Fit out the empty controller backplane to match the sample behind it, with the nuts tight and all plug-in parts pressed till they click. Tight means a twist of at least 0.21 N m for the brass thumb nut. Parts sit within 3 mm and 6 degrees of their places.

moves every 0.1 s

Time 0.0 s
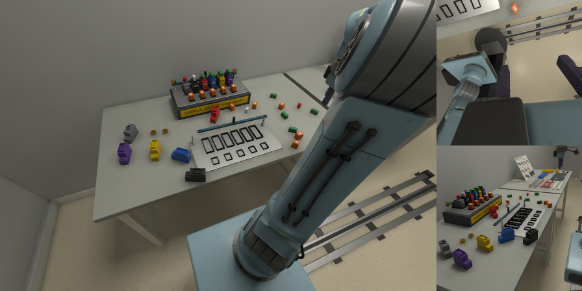C550 R584582362499600499594501535072e545517292 E480550

hold
R496502499500499500500
R491504497500497500471
R480509494500494500500
R469515491500490500500
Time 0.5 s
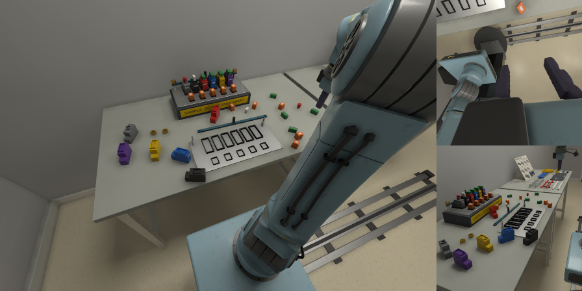C550 R578585360499600499591501541046e543516290 E480550

R458520487500486500500
R451523484500484500500
R447524483500483500500
R447525484500483500500
R446526483500482500500
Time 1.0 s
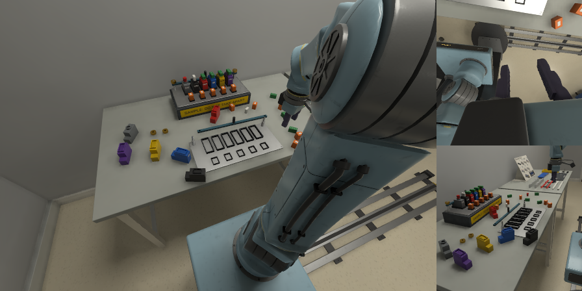C550 R554596353500600499577501564043e533515280 E480550

R446525483500482500500
R446525483500482500500
R446525484500483500500
R447525484500483500500
R446526483501482501500
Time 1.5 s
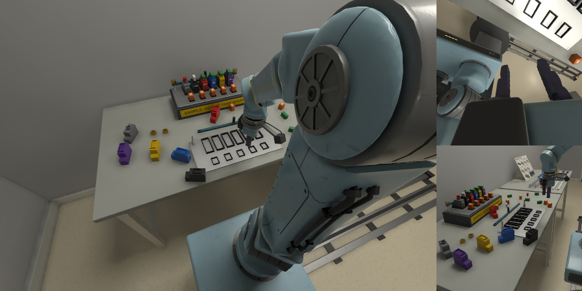C550 R522612342501600499548500588043e528515275 E480550

R445526483501482501500
R446525484500483501500
R446525484500483500500
R446526483500483500500
R450524484500484501500
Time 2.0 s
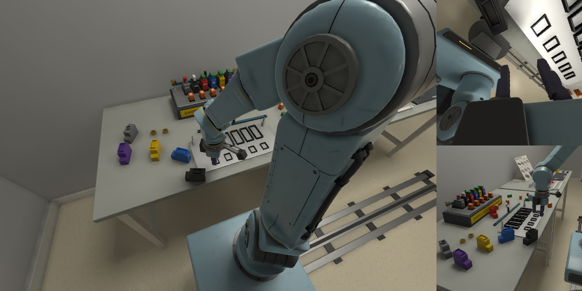C550 R493626333501600500517500598043e527515286 E480550

R455523487500486501500e496507543
R468519491500490501500
R480515495500494501500
R491509498
R497504500
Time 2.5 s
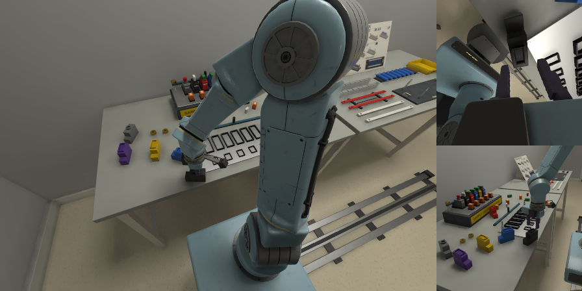C550 R481634329500600500504500600043e524519302 E480550

hold
hold
hold
R499506501
R497512502
R494519502
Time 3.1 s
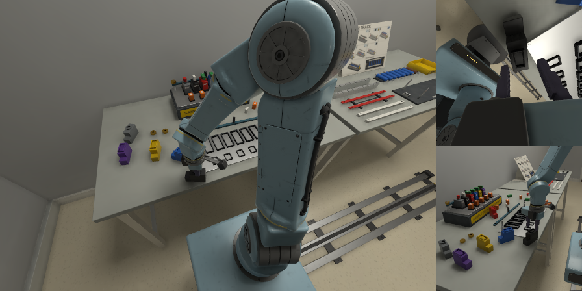C550 R481635330500600500504500600043e523520305 E480550

R493523500
R494520501
R497514502500499500500
R499507501
R500502500500500500500
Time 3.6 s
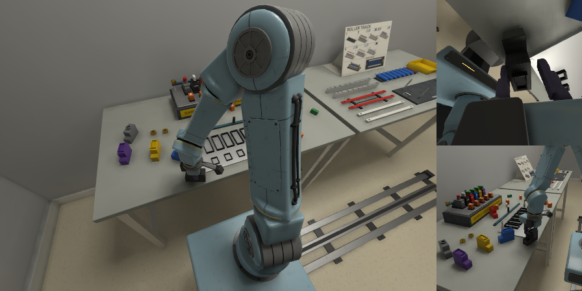C550 R478645330500600500503500600043e517524314 E480550

hold
R500500501500500500460
R500500500500500500460
R500500500500500500460
R500500500500500500468
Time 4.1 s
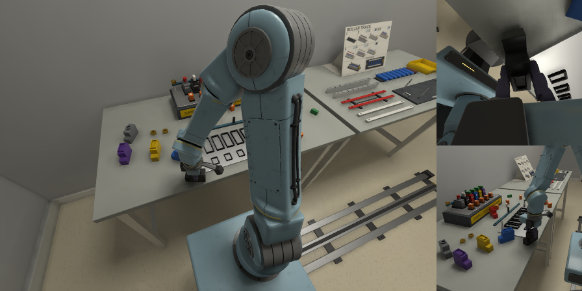C550 R478645330500600500504500600030e517524314 E480550

hold
hold
hold
hold
R500494501
R501488503500502500500
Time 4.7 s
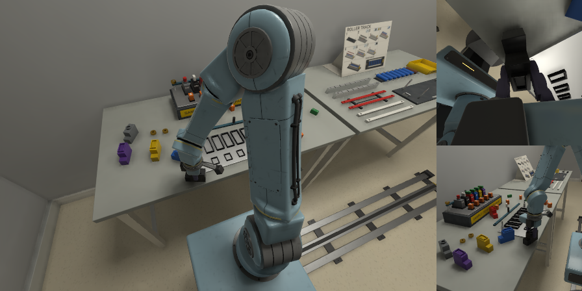C550 R478644331500600500504500600029e518524314 E480550

R504482511500508500500
R507480521500515500500
R513485535500525500500
R516492546500533500500
R518496552500537500500
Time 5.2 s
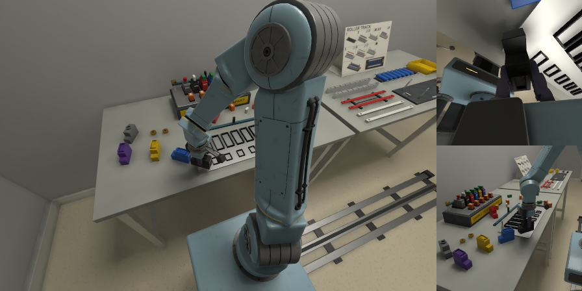C550 R483636345500600500539500592029e524522312 E480550

R519497552500537500500
R519497552500538500500
R518497550501535500500
R515498542501530500500
R512500532500524500500
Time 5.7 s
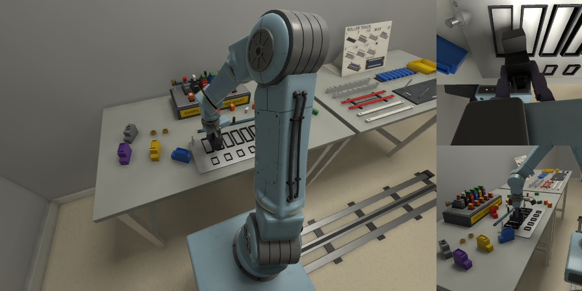C550 R493635371500600500587500549029e525527323 E480550

R508504521500515500500
R504506512500508500500
R501504505
hold
hold
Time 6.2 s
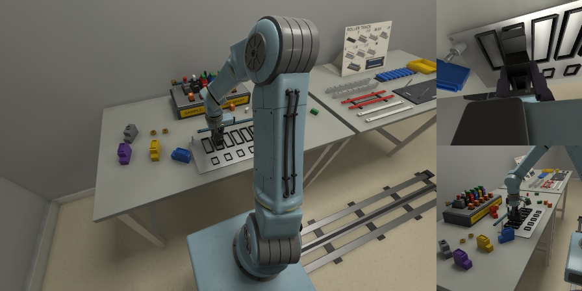C550 R495637378500600500594500535029e525529327 E480550

hold
hold
R501504498501500499500
R502509498
R502510499
R501509500
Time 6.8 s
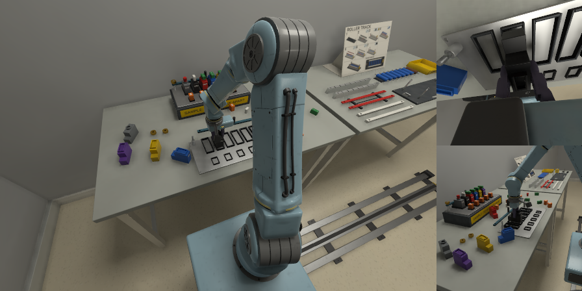C550 R496640377501600500594499535029e525530328 E480550

R500508500500499500500
R500509499
R500509500
R500508500
hold
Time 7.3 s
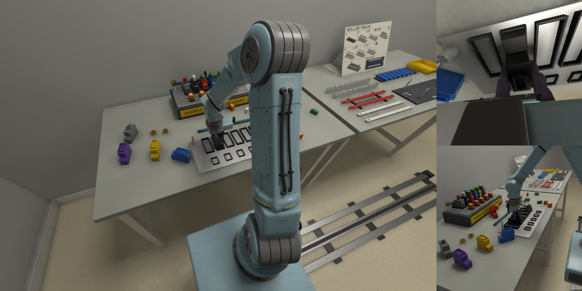C550 R495643377501600500593499535029e524532330 E480550

hold
R500503499
R500501499500500500510
R500500499500500500509
hold
hold
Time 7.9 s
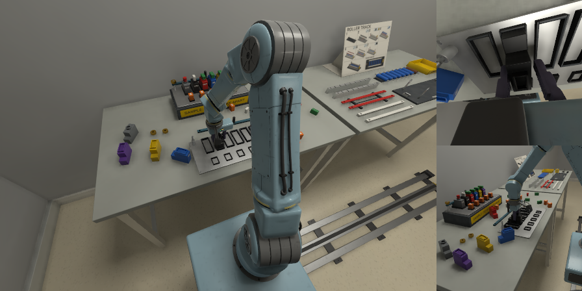C550 R496643377501600500593499536038e524532330 E480550

hold
hold
R498500500
R497499499
R497494499
R499487499
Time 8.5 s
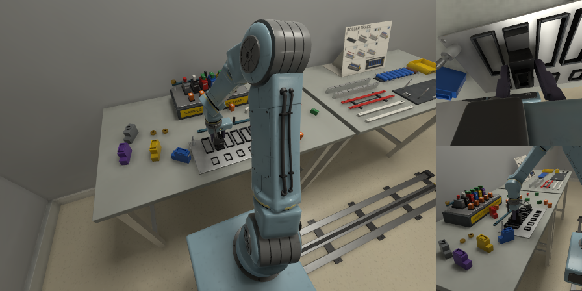C550 R495641377501600500593499535038e524531329 E480550

R500476500
R498468498500499500500e508489481
R488471491500491500500
R477480482500481500505
R465492474500472500500
